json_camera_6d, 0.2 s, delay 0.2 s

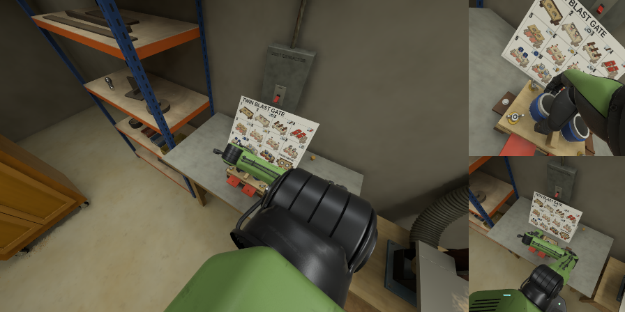R 44 41 783, 2 63 78, 54 -66 52, 65, tips 14 6 124, 24 86 126, 6 86 125, -10 40 66. Base. Head -49 52. Camera 740, 0 -62 -78
{"arm": {"position": [0.044, 0.041, 0.783], "rotation": [-0.839, -0.410, 0.358, 0.544, -0.660, 0.518], "gripper": 0.065, "thumb": [0.014, 0.006, 0.124], "index": [0.024, 0.086, 0.126], "middle": [0.006, 0.086, 0.125], "ring": [-0.010, 0.040, 0.066]}, "base": [0.000, 0.000, 0.000], "head": [-0.849, 0.900]}

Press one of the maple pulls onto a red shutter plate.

{"arm": {"position": [0.043, 0.019, 0.755], "rotation": [-0.839, -0.410, 0.357, 0.544, -0.659, 0.519], "gripper": 0.065, "thumb": [0.014, 0.006, 0.124], "index": [0.024, 0.087, 0.126], "middle": [0.006, 0.086, 0.125], "ring": [-0.010, 0.041, 0.065]}, "base": [0.000, 0.000, 0.000], "head": [-0.849, 0.900]}
